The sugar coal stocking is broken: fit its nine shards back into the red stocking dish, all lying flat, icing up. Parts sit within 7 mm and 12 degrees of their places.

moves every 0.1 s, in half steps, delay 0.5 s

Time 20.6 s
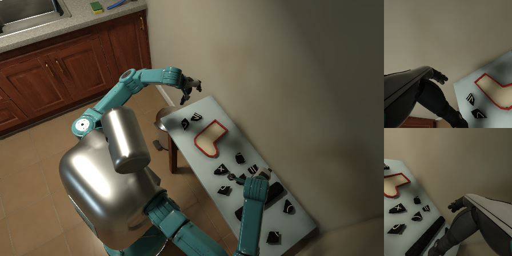C560 R575732324500600500570500571096t515488623i521606624m504606625e545723247 L514732430500600500430500429096t515512623i521394624m504394625e445726443

hold
Rm500498500
Ri498500500m500481499
Ri496500500m500456485
Ri495500500m501444462
Rm502457456
Ri498500500m502480467
Rm501495486
Rm501498493
Rm500500495
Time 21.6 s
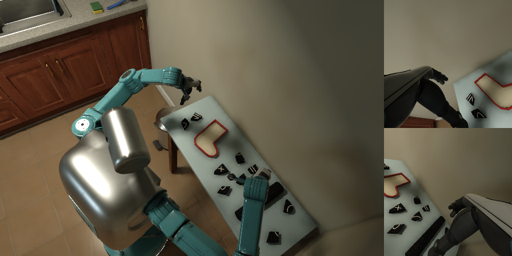C560 R575732324500600500570500571087t515488623i519605624m504574619e545723247 L514732430500600500430500429096t515512623i521394624m504394625e445726443

B502502501
B507508503
B513517505
B520526507
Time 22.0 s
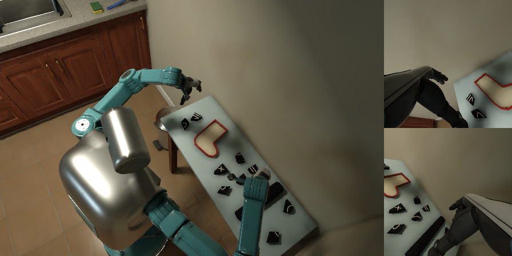C560 R575732324500600500570500571071t515488623i516605624m506544579e545723247 L514732430500600500430500429096t515512623i521394624m504394625e445726443

B526533510
B531538512
B534543513
B537548514
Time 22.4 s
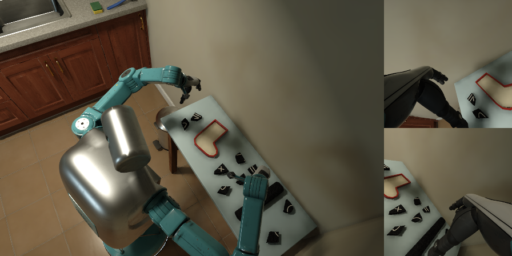C560 R575732327500600500570500572072t515488623i516605624m506544574e546723249 L513732433500600500430500428096t515512623i521394624m504394625e444726445

B539550515
B540551516
B540551516
B539549515
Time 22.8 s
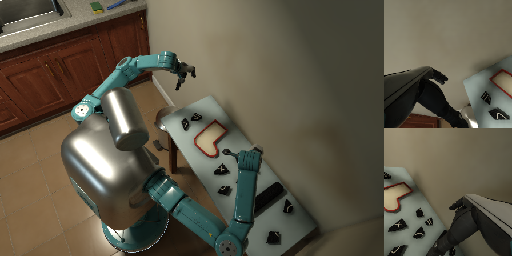C560 R572732352500600500567500574072t515488623i516605624m506544574e545723270 L507732455500600500433500426096t515512623i521394624m504394625e438726463

B536546514
B532541513
B528536511
B523529509
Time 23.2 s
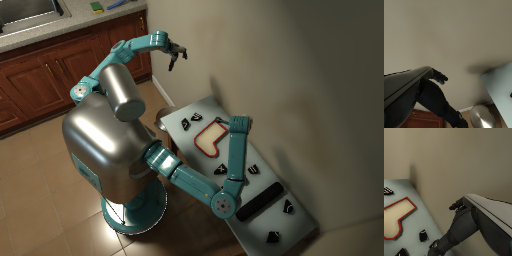C560 R566732387500600500564500577072t515488623i516605624m506544574e544723303 L496732487500600500436500423096t515512623i521394624m504394625e428726491

B518522507
B511514504
B505506501
hold
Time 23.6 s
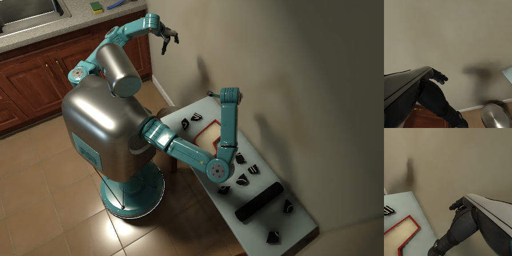C560 R560732418500600500560500580072t515488623i516605624m506544574e541723334 L485732515500600500440500420096t515512623i521394624m504394625e417726517

hold
hold
hold
hold
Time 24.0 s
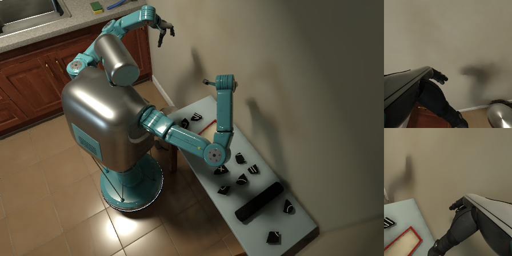C560 R556732432500600500559500581072t515488623i516605624m506544574e539723350 L481732527500600500441500419096t515512623i521394624m504394625e411726529

hold
hold
R500502500 L500502500
Re501498498 Le494496498
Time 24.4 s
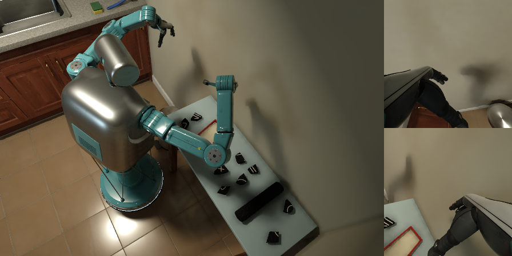C560 R557732431500600500559500581072t515488623i516605624m506544574e539723350 L481732526500600500441500419096t515512623i521394624m504394625e411726530

R500502500e501494496 L500502500e490492497
Re499494496 Le487488494
Re501496498 L499504502e487488494
Re499494498 Le487486494
Re499494498 L500502500e487486494
R500500500e499496498 Le489486495
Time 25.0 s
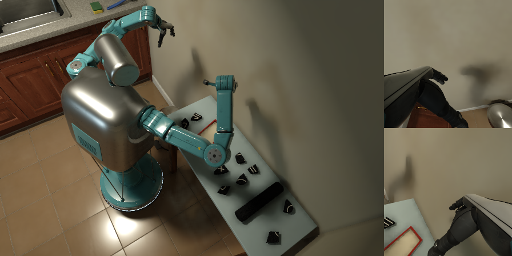C560 R557733431500600500559500581072t515488623i516605624m506544574e539723350 L481732527500600500441500419096t515512623i521394624m504394625e411725530

R500498500e498496499 L500498500e491488495
R500498500 Le497492497
R500500500
hold
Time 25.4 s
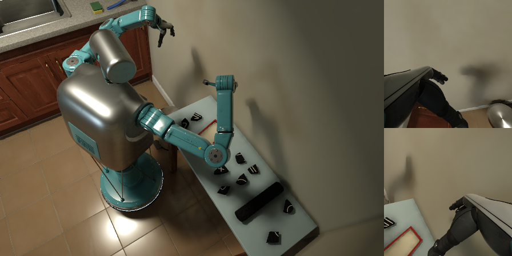C560 R557732431500600500559500581072t515488623i516605624m506544574e539721349 L481733527500600500441500419096t515512623i521394624m504394625e408722528

hold
hold
hold
R497508503500494500500t500504501i499497501 L487500503e484492506
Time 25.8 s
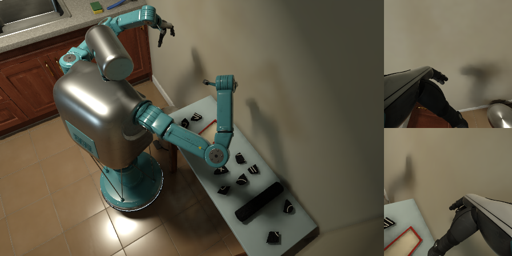C560 R557732431500600500559500581072t515488623i516605624m506544574e538720348 L481732527500600500441500419096t515512623i521394624m504394625e406720527

R489522510500484500500t500509501i499491501 L471500509e461482514
R479544517500470500500t500511501i500489501 L444498516e430472523
R471562523500456500500t500513500i500488500 L419500524e405464524
R463578529500444500500t500512500i500488500 L397500530e376464521
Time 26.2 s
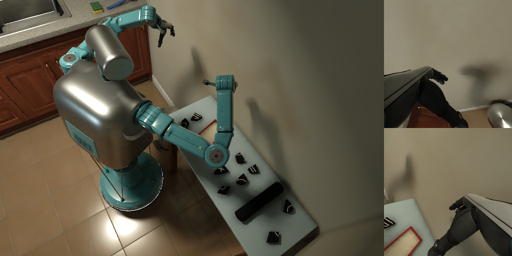C560 R557732431500600500559500581072t515488623i516605624m506544574e538721348 L481732527500600500441500419096t515512623i521394624m504394625e406720528

R458588534500436500500t500504501i500495501 L384498533e373484511
R455592536500434500500t500515500i500484500m500500498 L379498534e373504501
R457592536500434500500t500502500i500499500m501500500 L379500534e378512490
R457592536500434500500t501513499i501489499m500500499 L379500534e375512479
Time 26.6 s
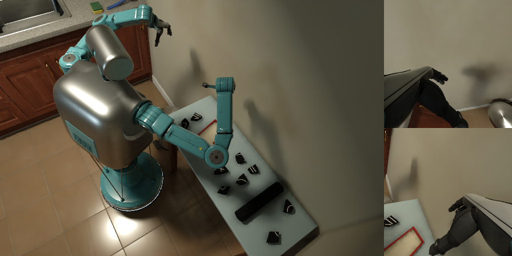C560 R554737433500600500549500587059t515496624i515597625m506544574e539726350 L475732528500600500441500419096t515512623i521394624m504394625e398717530

R458592534500434500500t500498500i500504500m500500501 L379500536e374510466
R456592534500432500500 L379500536
R456592534500434500500t499495500 L381500534
R460592533500440500500 L392500531
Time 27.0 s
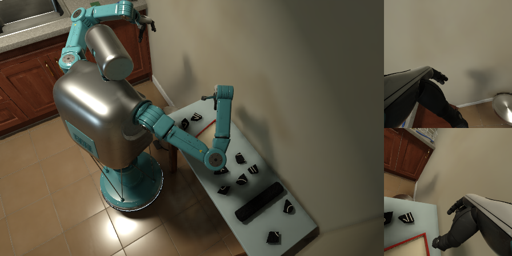C560 R546755440500600500506500600043t515506625i515586626m506544574e538740353 L451732535501600500441501419096t515512623i521394624m504394625e371713533

R468592529500448500500 L408500527
R478584519500464500500 L435498520
R487570511501478498500 L460500512
R495546505501490498500 L482500506
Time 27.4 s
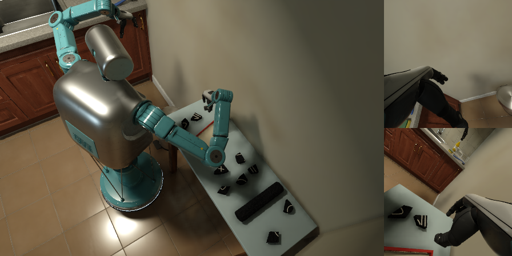C560 R537775447500600500458500591036t516512625i515582626m506544574e537750361 L425732543501600500441501419096t515512623i521394624m504394625e344716527

R498522501
R500508500500500500500
R500504500
hold
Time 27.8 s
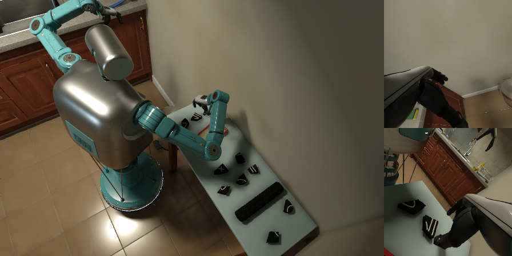C560 R530794453500600500428500569039t515510625i515584626m506544574e535761372 L405732549500600500441500419096t515512623i521394624m504394625e327716515

hold
hold
R495506497
R489516493
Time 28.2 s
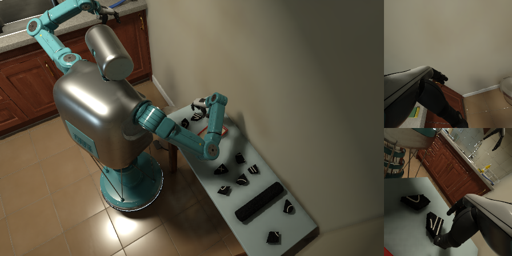C560 R529801454500600500424500565039t515509625i515584626m506544574e533763373 L403732549500600500441500419096t515512623i521394624m504394625e325716514

R489524493
R491526495t500504500i500498500
R494524498t500503500
R498520499t500508500i500494500m500500498
Rt500499500i500500499m500500501
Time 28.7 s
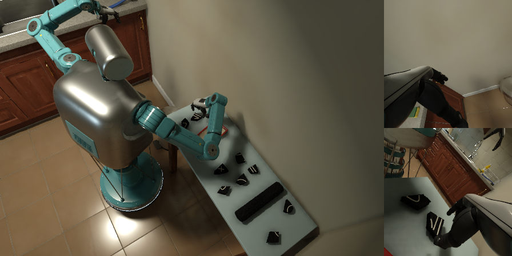C560 R528802454500600500424500566039t515509625i515584626m506544574e533763373 L403732549500600500441500419096t515512623i521394624m504394625e325716514

Rt500505500i500495500m500500499
R500500500t500499500i500501500m500500501
Rt500504500i500495500
Rt500504500i500495500
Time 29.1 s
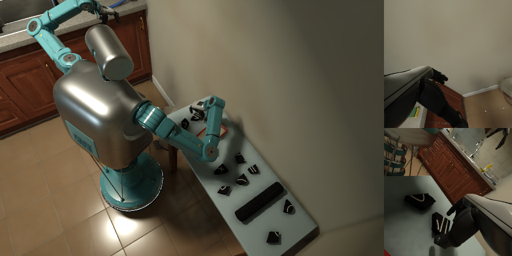C560 R526807453500600500424500566036t515512625i515583626m506544574e532765371 L403732549500600500441500419096t515512623i521394624m504394625e325716514

hold
Rt500504500i500495500
Rt500501500i500498500
Rt500504499i500495499
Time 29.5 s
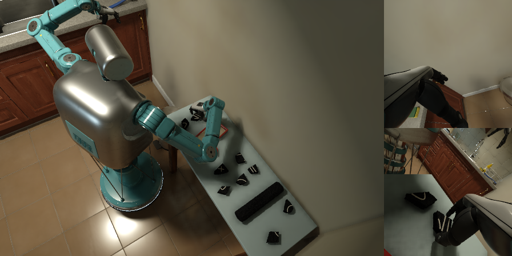C560 R526808453500600500424500566031t515515625i515579626m506544574e531765371 L403732549500600500441500419096t515512623i521394624m504394625e325716514

Rt501510498i501491498m500500497
Rt501514497i501487497
Rm500500497
Rt501513498i502487498m500500497
Ri502487498m500500497
Rm500500497
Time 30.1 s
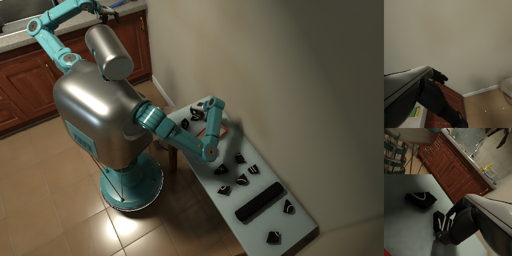C560 R526808453500600500424500566026t515518625i515574625m506544574e531765371 L403732549500600500441500419096t515512623i521394624m504394625e325716514

Rm500500497
R500494500
R500482500m500500497
R500462500
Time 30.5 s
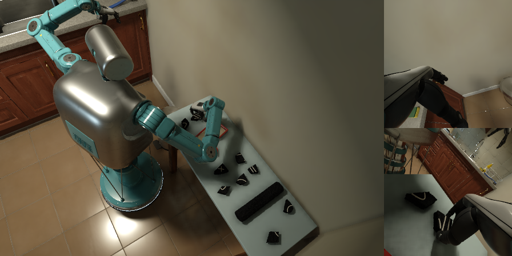C560 R526808453500600500424500566023t515520624i515573625m506544571e531765371 L403732549500600500441500419096t515512623i521394624m504394625e325716514

R500446500m500500497
R505440497500502500500
R513446491500504500500
R528460479500508500500m500501499
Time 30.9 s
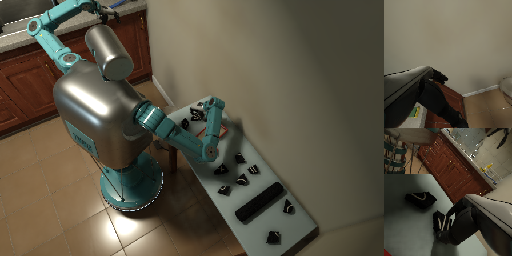C560 R526808453500600500424500566023t515520624i516573625m506544567e531765371 L403732549500600500441500419096t515512623i521394624m504394625e325716514

R544478466499512502500
R562492454499516502500
R575498445500520500500
R575504444500520500500
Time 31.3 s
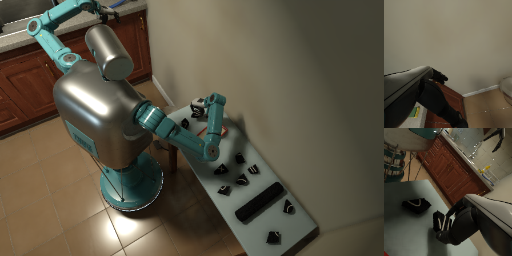C560 R527798452500600500425500566023t515520624i516573625m506544564e534762371 L403732549500600500441500419096t515512623i521394624m504394625e325716514

R568510448500518500500
R555520459500516500500
R536528472499510498500
R520526487499506498500
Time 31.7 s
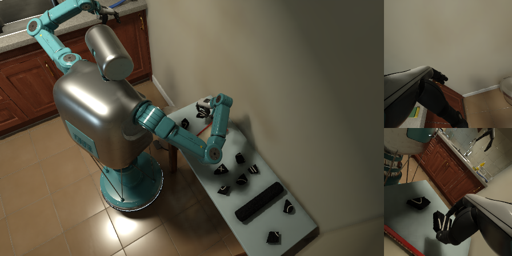C560 R536792446500600500431500572024t515520624i516573625m506545563e535756364 L403732549500600500441500419096t515512623i521394624m504394625e325716514

R508518494
R501510498
hold
hold
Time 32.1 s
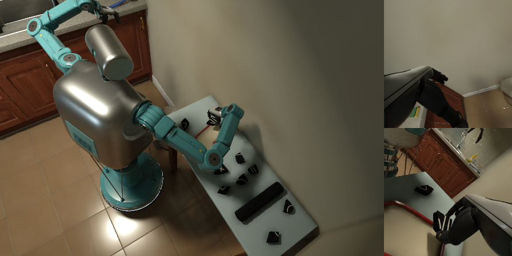C560 R550794435499600500441499581024t515520624i516573625m506545563e534750355 L403732549500600500441500419096t515512623i521394624m504394625e325716514

hold
R500508500
R501516502
R505522512
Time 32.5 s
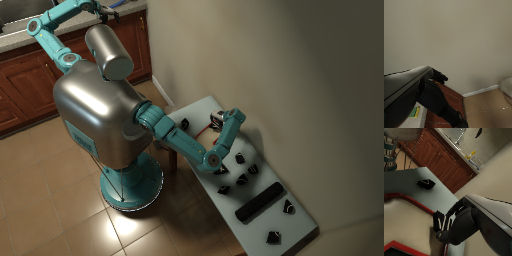C560 R553798433500600500443500582024t515520624i516573625m506545563e534751354 L403732549500600500441500419096t515512623i521394624m504394625e325716514

R511522520
R511522520
R508520517
R505512514
R503506513t501510498i500491498
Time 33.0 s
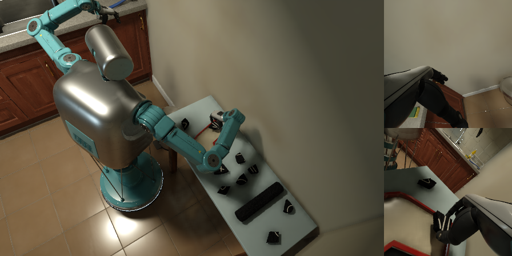C560 R552800433500600500443500582024t515520624i516573625m506545563e533752354 L403732549500600500441500419096t515512623i521394624m504394625e325716514

R502502509t500503500i500497500
Rt500499500i500501500
Rt500499500i501501500
Rt500498500i500502500
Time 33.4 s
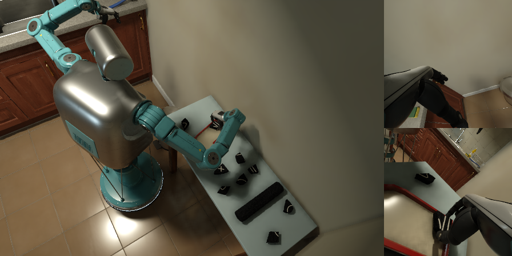C560 R555805437500600500443500582024t515520624i516573625m506545563e533756359 L403732549500600500441500419096t515512623i521394624m504394625e325716514

Rt500498500i500502500
Rt500494500i500506500m500500502
Rt500494500i500507500m500499506
hold
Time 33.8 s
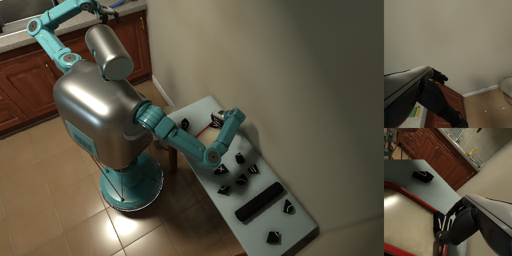C560 R555806439500600500443500582025t515519624i515574626m506545563e534757361 L403732549500600500441500419096t515512623i521394624m504394625e325716514

Rm500500506
Rm500500506
hold
hold
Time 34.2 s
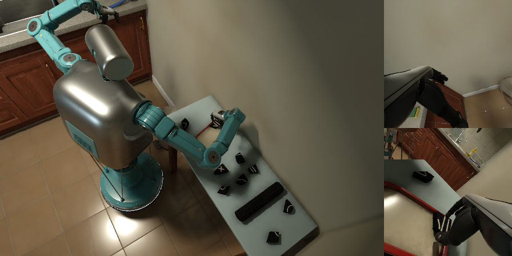C560 R555806439500600500443500582030t515516624i516577626m506545563e534757361 L403732549500600500441500419096t515512623i521394624m504394625e325716514

Rm500500502
Rm500500501
R500496500
R500482500
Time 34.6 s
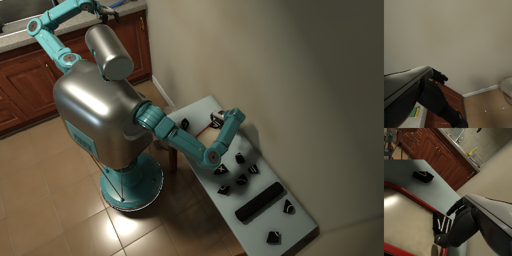C560 R555806439500600500443500582036t515511624i516582626m506544571e534757361 L403732549500600500441500419096t515512623i521394624m504394625e325716514

R502466499
R507450489502502501500
R517442474503504497500
R532454449504506493500
R548472428506508491500e486464443
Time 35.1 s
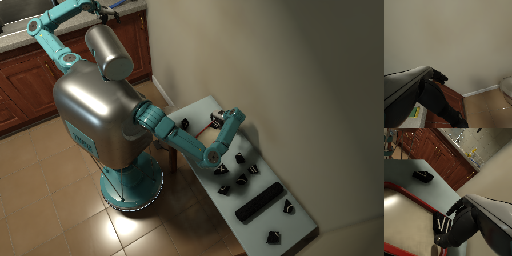C560 R555805439500600500443500582037t515511624i516582626m506544574e534757361 L403732549500600500441500419096t515512623i521394624m504394625e325716514

R562488409509508488500e473480439
R569498396509510484500e465498445
R573502391509512484500
R573502389507512483500
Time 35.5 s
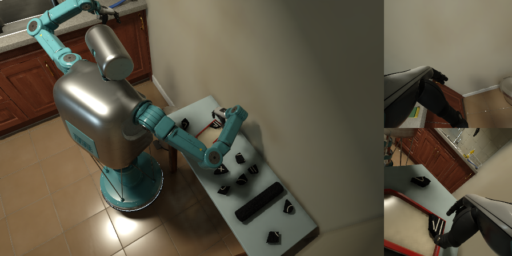C560 R557796436502600501444500583037t515511624i516582626m506544574e535752358 L403732549500600500441500419096t515512623i521394624m504394625e325716514

R573502389507512483500
R575504392507512483500
R575504392507512483500
R572506393505512483500
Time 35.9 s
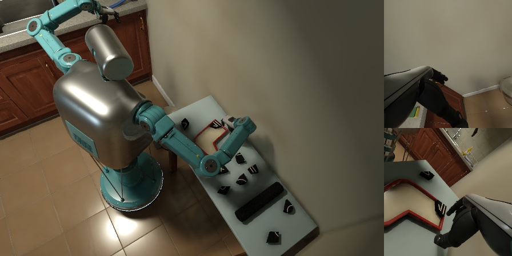C560 R569792418511599507450499586037t515511624i516582626m506544574e530747345 L403732549500600500441500419096t515512623i521394624m504394625e325716514

R564514401504510485500
R555524417504508486500
R540534442501508488500
R526540464500506492500
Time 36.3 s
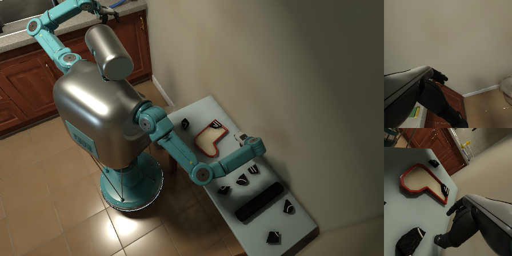C560 R585792395523596512458499591037t515511624i516582626m506544574e524751340 L403732549500600500441500419096t515512623i521394624m504394625e325716514

R513534483
R505522495
hold
R500504500
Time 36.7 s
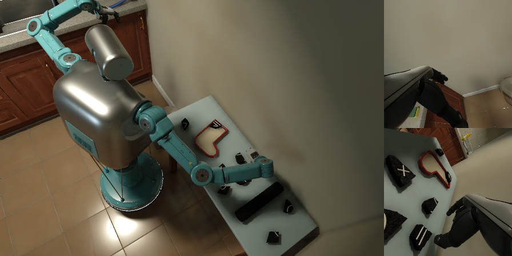C560 R599794374535593515464499593037t515511624i516582626m506544574e525750341 L403732549500600500441500419096t515512623i521394624m504394625e325716514

R500502500
hold
hold
hold
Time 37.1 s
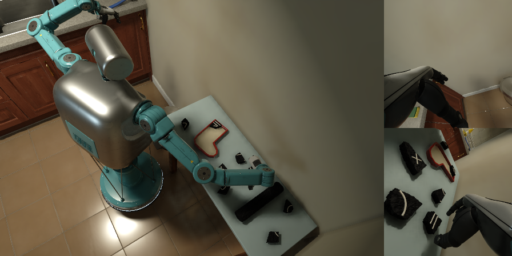C560 R603801369538591514466500594037t515511624i516582626m506544574e527750343 L403732549500600500441500419096t515512623i521394624m504394625e325716514

R497508503e499498496
R495516505
R495524505500498500500
R497528503t500503500i499498500
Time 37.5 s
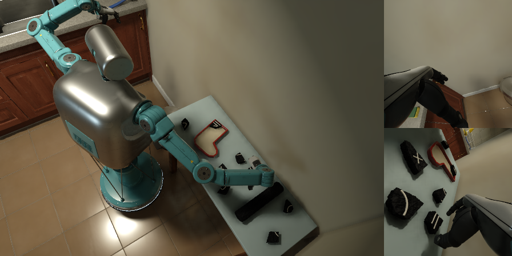C560 R603801369538591514466500594037t515511624i516582626m506544574e527751343 L403732549500600500441500419096t515512623i521394624m504394625e325716514

R499524502i500498500
R499518502t500507500i500493500m500500498
R498512499t500499500i500499500m499500500
Rt500505500i500495500m500500499
